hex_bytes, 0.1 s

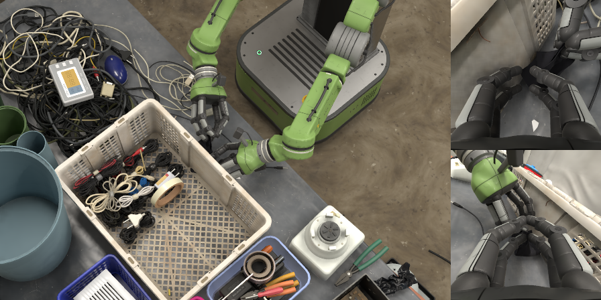R -16 1715 814, 10 18 -98, -87 -47 -17, 0, tips 18 -4 147, 18 6 148, -18 9 149, -18 -6 148. L -12 1756 738, -84 55 -3, 23 41 88, 12, tips 18 14 147, 18 -14 147, -18 -14 146, -18 14 147. Camera 1795, 1 91 41, 100 -1 0

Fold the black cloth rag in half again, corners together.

800800800800800800FFF8008008008008008008008008008008008007E880A80C800800800E90800800800800800800800800800800800800
